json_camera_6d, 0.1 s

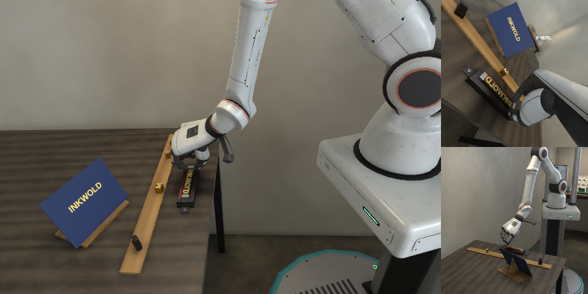R -90 63 1017, 2 56 83, -100 -3 5, 4, tips 16 53 176, 22 92 178, 9 64 89, -14 61 80, -31 59 72. Camera 663, -5 -83 -56
{"arm": {"position": [-0.090, 0.063, 1.017], "rotation": [-0.050, 0.830, -0.556, -0.999, -0.030, 0.045], "gripper": 0.004, "thumb": [0.016, 0.053, 0.176], "index": [0.022, 0.092, 0.178], "middle": [0.009, 0.064, 0.089], "ring": [-0.014, 0.061, 0.080], "little": [-0.031, 0.059, 0.072]}}

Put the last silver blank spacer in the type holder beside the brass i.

{"arm": {"position": [-0.089, 0.063, 1.016], "rotation": [-0.050, 0.830, -0.556, -0.999, -0.030, 0.045], "gripper": 0.006, "thumb": [0.017, 0.051, 0.176], "index": [0.023, 0.094, 0.178], "middle": [0.009, 0.063, 0.090], "ring": [-0.014, 0.061, 0.080], "little": [-0.030, 0.059, 0.073]}}
